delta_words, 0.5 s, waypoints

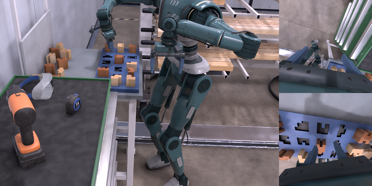R -136 718 1673, 19 98 7, -37 0 93, 52. L 140 591 1169, 0 100 0, -100 0 -8, 110. Base. Camera 825, 2 52 85, 100 -4 0

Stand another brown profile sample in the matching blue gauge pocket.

R left 77 up 3 away 18 tipaway 2 ccw 33 tipright 2 close 3 L right 0 B500500500
